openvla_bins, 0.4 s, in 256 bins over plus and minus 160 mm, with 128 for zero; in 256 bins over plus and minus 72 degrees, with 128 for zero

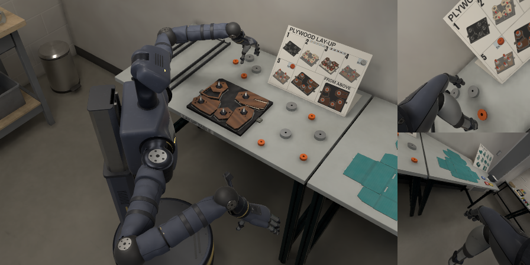R 191 308 1354, 4 69 72, 100 -9 3, 96, tips 15 -12 123, 21 106 124, 4 106 125, -13 107 122, -28 104 102. L 254 -377 2058, 5 70 72, -75 50 -43, 88, tips 15 4 124, 24 -98 125, 7 -99 125, -10 -41 66, -21 -39 59. Base. Camera 1351, -4 -69 -72

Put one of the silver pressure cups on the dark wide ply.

128 128 128 128 128 128 255 128 128 128 128 128 128 128 128 128 128 128 128 128 128 128 146 116 140 129 140 141 170 128 119 128 128 138 128 128 139 128 128 128 128 128 128 128 128 128 128
